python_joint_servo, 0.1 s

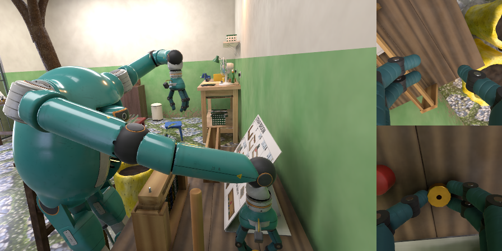R joints 83 29 -67 26 81 -76 -166, 642 -248 16, -1 0 -100, -100 2 1, 21, tips 0 -21 145, 12 17 146, -12 16 146. L joints 112 103 -82 136 -69 86 -153, 315 297 292, 0 -1 -100, -86 51 0, 46, tips 0 32 145, 12 -31 146, -12 -31 146. Torso joints 456. Base. Camera 589 -726 504, -21 94 -28, 98 20 -6
right.servo_j([1.457, 0.515, -1.166, 0.462, 1.416, -1.323, -2.893])
right.gripper.move(0.021)
right.move_thumb(0.000, -0.021, 0.145)
right.move_index(0.012, 0.017, 0.146)
right.move_middle(-0.012, 0.016, 0.146)
left.servo_j([1.957, 1.794, -1.428, 2.382, -1.196, 1.506, -2.678])
left.gripper.move(0.046)
left.move_thumb(0.000, 0.032, 0.145)
left.move_index(0.012, -0.031, 0.146)
left.move_middle(-0.012, -0.031, 0.146)
torso.move(0.456)
base.move(0.000, 0.000, 0.000)

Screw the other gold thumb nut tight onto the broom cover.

right.servo_j([1.457, 0.514, -1.166, 0.460, 1.415, -1.321, -2.894])
right.gripper.move(0.005)
right.move_thumb(0.000, -0.003, 0.138)
right.move_index(0.012, 0.003, 0.141)
right.move_middle(-0.012, 0.002, 0.141)
left.move_index(0.012, -0.032, 0.146)
